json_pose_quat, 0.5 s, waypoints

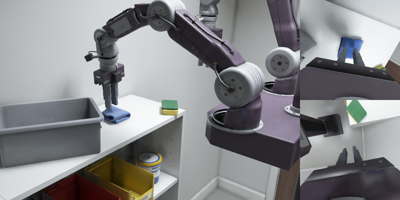R 378 -194 183, 0 0 -100, 100 6 0, 22. L 558 166 63, 7 -14 -99, 3 -99 15, 24. Camera -267 994 499, 58 -74 -34, -78 -62 3
{"right": {"position": [0.378, -0.194, 0.183], "rotation": [0.001, -0.685, -0.729, -0.002], "gripper": 0.022}, "left": {"position": [0.558, 0.166, 0.063], "rotation": [0.073, 0.997, 0.019, 0.035], "gripper": 0.024}}

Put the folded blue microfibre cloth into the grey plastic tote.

{"left": {"position": [0.558, 0.163, 0.064], "rotation": [0.091, 0.995, 0.018, 0.034]}}
